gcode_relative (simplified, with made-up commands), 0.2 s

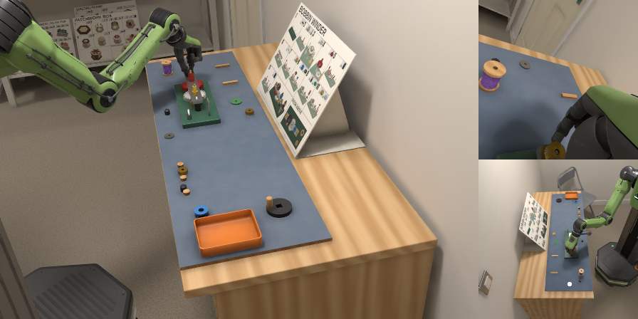R 643 -68 76, 1 -2 -100, 96 28 0, 8, tips 12 32 125, 18 65 125, 6 45 72, -10 42 63. Base. Camera -373 -1304 780, 58 60 -55, 68 -73 -6

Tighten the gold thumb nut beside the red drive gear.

G91 G1 X-0.4 Y-0.4 Z-0.4 A0.0 B0.0 C0.0 S5.4
M100 (thumb) -1.8 -11.2 2.4
M100 (index) -1.6 10.7 2.4
